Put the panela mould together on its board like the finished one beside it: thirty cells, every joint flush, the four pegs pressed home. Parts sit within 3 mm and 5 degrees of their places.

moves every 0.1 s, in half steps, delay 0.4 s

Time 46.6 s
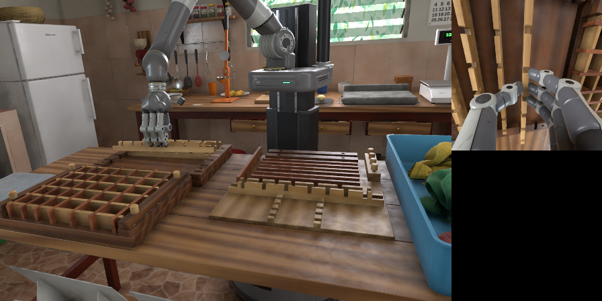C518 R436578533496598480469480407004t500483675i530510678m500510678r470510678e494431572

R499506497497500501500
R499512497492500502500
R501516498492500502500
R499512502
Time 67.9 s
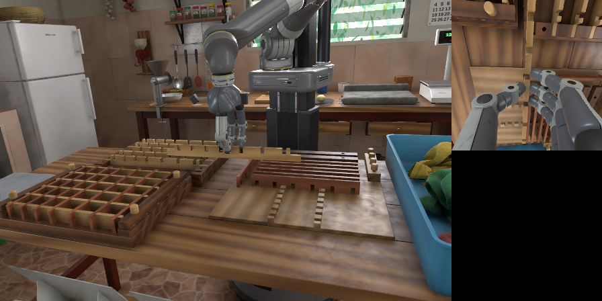C518 R496567478503600508532491594005t500486675i530513678m500513677r470513678e574458520

R383502546504500501500
R382504548506500499500
R381504549506500499500
R384506549504500501500
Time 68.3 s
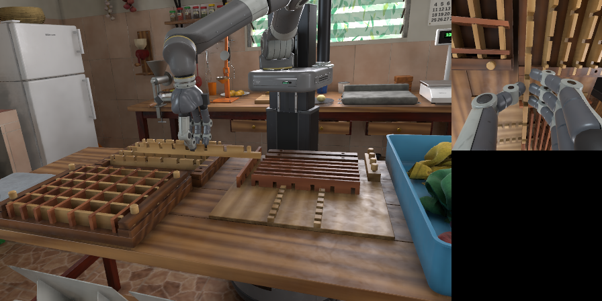C518 R469568489504599513532487594005t500486675i530513678m500513677r470513678e554461516

R393516543504500501500
R406528538504500501500
R440540524
R477544509
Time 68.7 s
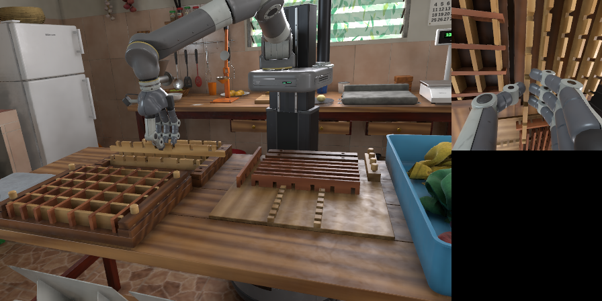C518 R443569500505598517532482593005t500486675i530513678m500513677r470513678e531467516

R500528500
R501508498
hold
hold
